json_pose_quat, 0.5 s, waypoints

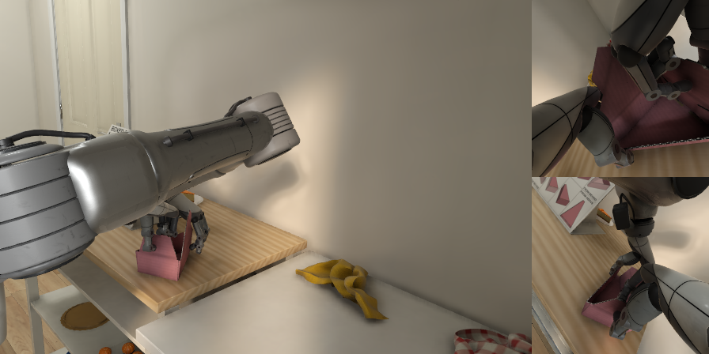R 581 90 74, 0 0 -100, 99 12 0, 0, tips 16 31 122, 22 45 118, 7 49 68, -11 46 60. L 692 99 34, 0 0 -100, -28 96 0, 54, tips 12 -9 134, 24 -93 136, 6 -65 136, -11 -77 131. Base. Camera -103 -596 527, 84 48 -27, 51 -86 6
{"right": {"position": [0.581, 0.090, 0.074], "rotation": [0.000, -0.664, -0.748, 0.003], "gripper": 0.000, "thumb": [0.016, 0.031, 0.122], "index": [0.022, 0.045, 0.118], "middle": [0.007, 0.049, 0.068], "ring": [-0.011, 0.046, 0.060]}, "left": {"position": [0.692, 0.099, 0.034], "rotation": [0.001, 0.143, -0.990, 0.001], "gripper": 0.054, "thumb": [0.012, -0.009, 0.134], "index": [0.024, -0.093, 0.136], "middle": [0.006, -0.065, 0.136], "ring": [-0.011, -0.077, 0.131]}, "base": [0.000, 0.000, 0.000]}

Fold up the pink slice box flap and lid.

{"right": {"position": [0.581, 0.090, 0.073], "rotation": [-0.001, -0.665, -0.747, 0.002], "thumb": [0.019, 0.037, 0.121], "index": [0.022, 0.043, 0.118], "middle": [0.007, 0.048, 0.068], "ring": [-0.011, 0.046, 0.061]}, "left": {"rotation": [0.002, 0.144, -0.990, 0.001], "gripper": 0.029, "thumb": [0.007, -0.021, 0.133], "index": [0.024, -0.084, 0.135], "middle": [0.007, -0.052, 0.134], "ring": [-0.011, -0.074, 0.131]}}
